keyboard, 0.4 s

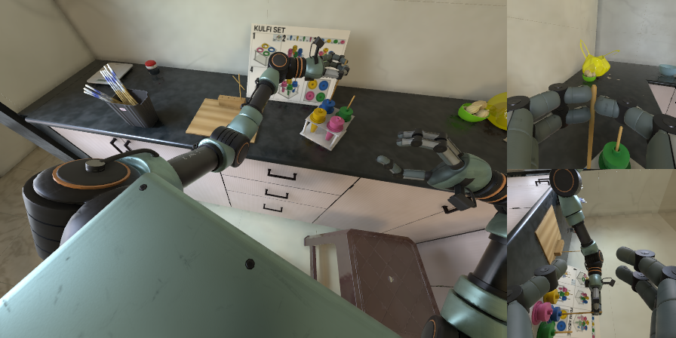R 311 293 236, -85 0 53, 0 -100 0, 52, tips 0 -35 146, 12 34 147, -12 34 147. L 313 291 598, 100 0 6, 6 0 -100, 1, tips 0 11 130, 12 -7 130, -12 -7 130. Base. Head 32 57. Camera 544, 0 84 54, 100 0 0

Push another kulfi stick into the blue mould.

L> d1 f10 x1
